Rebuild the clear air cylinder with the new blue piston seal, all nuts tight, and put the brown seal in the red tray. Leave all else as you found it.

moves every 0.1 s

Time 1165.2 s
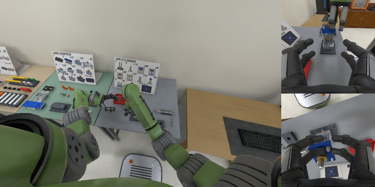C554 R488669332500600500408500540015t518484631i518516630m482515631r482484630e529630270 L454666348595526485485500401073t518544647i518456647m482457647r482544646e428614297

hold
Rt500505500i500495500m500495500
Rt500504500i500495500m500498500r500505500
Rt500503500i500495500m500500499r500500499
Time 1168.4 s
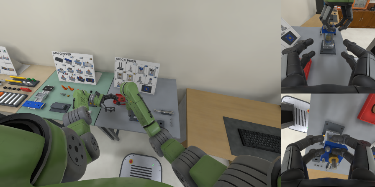C554 R486669335500600500479500598015t518484631i518515631m482516630r482484631e527631274 L454666348595526485485500401073t518544647i518456647m482457647r482544646e428614297

R503499492500457500500
R504499492500452500500
R505499493500451500500
R507500494500451500500
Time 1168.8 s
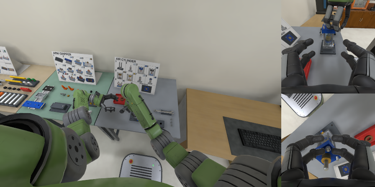C554 R487668332500600500422500562015t518484631i518515631m482516630r482485631e528631271 L454666348595526485485500401073t518544647i518456647m482457647r482544646e428614297

R506499496500462500500
R504500497500481500500
hold
hold
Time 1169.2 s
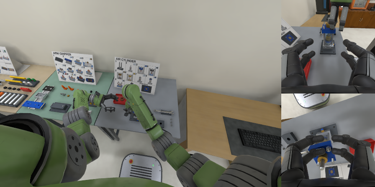C554 R489669331499600500408499540015t518484631i518515631m482516630r482485631e529631270 L454666348595526485485500401073t518544647i518456647m482457647r482544646e428614297

R500499499500500500500
hold
R501499499t500505500i500495500m500495500r500505500
hold
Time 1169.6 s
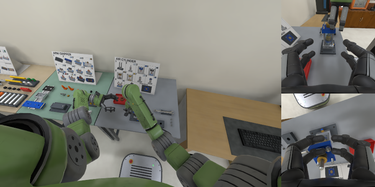C554 R488669331500600500408500540010t518487631i518513631m482514630r482487631e529631270 L454666348595526485485500401073t518544647i518456647m482457647r482544646e428614297

R501499499t500505500i500495500m500495500r500505500
Rt500504500i500495500m500495500r500501500
Rt500503500i500495500m500500499r500500499
Rt500504500i500495500m500500499
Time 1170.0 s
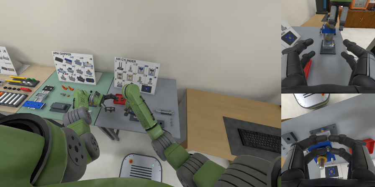C554 R488669332500600500408500540000t518492631i518508631m482512631r482487631e529631270 L454666348595526485485500401073t518544647i518456647m482457647r482544646e428614297

Rt500504500i500496500
R501499499t500501499i500497498m500497499r500503499
Rt500501497i500495496m500494497r500506497
Rt500502497i500494496m500493497r500507497
Rt500503498
Rt500504498i500494497m500492497r500508497
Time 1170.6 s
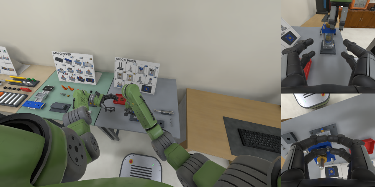C554 R488668332500600500408500540000t518493630i518505630m482512630r482488630e529631270 L454666348595526485485500401073t518544647i518456647m482457647r482544646e428614297

R499500500500510500500i500494497r500509496
R497500501500529500500t500505497i500493496m500491495
R496500503500543500500i500492496m500490495r500511495
R495500505500548500500t500505497i500491495m500489494r500511494
